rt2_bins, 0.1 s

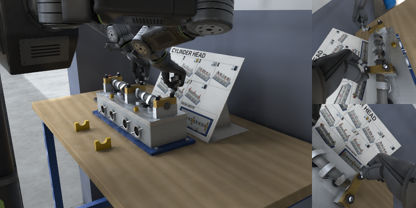R 432 -96 171, 1 0 -100, 100 8 1, 0, tips 25 55 92, 14 43 103, 6 38 53, -8 36 47, -18 35 43. L 429 105 170, -2 1 -100, -50 86 2, 8, tips 12 -26 104, 13 -56 106, 6 -38 53, -8 -35 47, -18 -35 42. Base. Camera -125 -907 442, 50 82 -30, 85 -53 -3

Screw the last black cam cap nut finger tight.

0 127 128 128 128 128 128 255 128 128 128 128 128 128 128 128 128 128 128 128 128 128 128 128 129 128 129 127 148 236 129 123 129 128 131 128 127 126 132 128 128 133 129 129 132 128 128 128
